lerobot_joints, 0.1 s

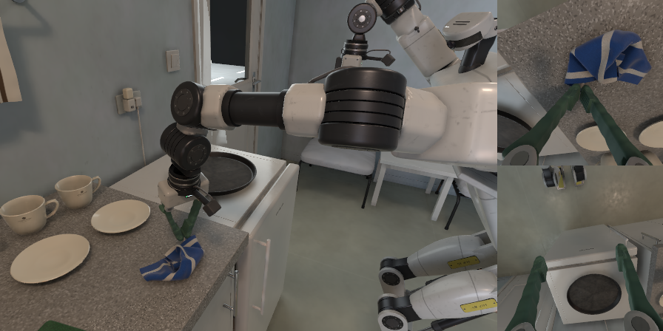R joints 166 -5 -91 91 -84 43 -172, 429 57 1180, 0 0 -100, 0 100 0, 124. L joints 142 46 -124 65 -66 23 -97, 705 516 950, 17 -9 -98, 48 88 0, 1. Torso joints 384. Camera 352 959 1412, 35 -82 -45, -91 -41 4
{"right_j1.pos": 165.7, "right_j2.pos": -4.7, "right_j3.pos": -91.2, "right_j4.pos": 90.6, "right_j5.pos": -83.7, "right_j6.pos": 43.4, "right_j7.pos": -172.5, "right_grip.pos": 100, "left_j1.pos": 142.3, "left_j2.pos": 45.7, "left_j3.pos": -124.2, "left_j4.pos": 64.7, "left_j5.pos": -66.3, "left_j6.pos": 22.7, "left_j7.pos": -97.1, "left_grip.pos": 1, "t1.pos": 383.9}

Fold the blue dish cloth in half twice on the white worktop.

{"right_j1.pos": 165.7, "right_j2.pos": -4.7, "right_j3.pos": -91.2, "right_j4.pos": 90.6, "right_j5.pos": -83.7, "right_j6.pos": 43.4, "right_j7.pos": -172.5, "right_grip.pos": 100, "left_j1.pos": 142.7, "left_j2.pos": 45.7, "left_j3.pos": -124.2, "left_j4.pos": 64.6, "left_j5.pos": -66.7, "left_j6.pos": 22.9, "left_j7.pos": -97.3, "left_grip.pos": 3, "t1.pos": 383.9}
